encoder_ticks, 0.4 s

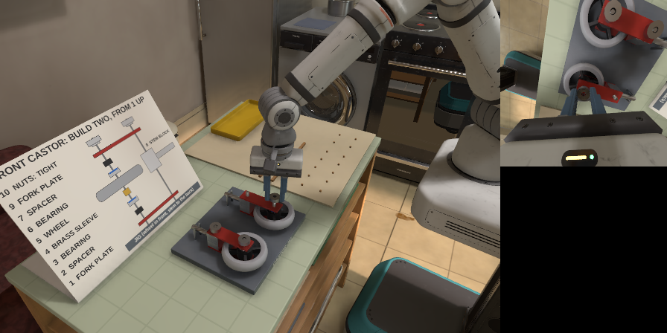R joints -49 36 98 0 46 -69, 426 424 899, 0 0 -100, 88 48 0, 23. Torso joints 480. Camera 87 975 1453, 48 -65 -59, -81 -59 -1
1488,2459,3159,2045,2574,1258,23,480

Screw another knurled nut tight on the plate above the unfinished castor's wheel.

1487,2469,3162,2045,2561,1258,14,480
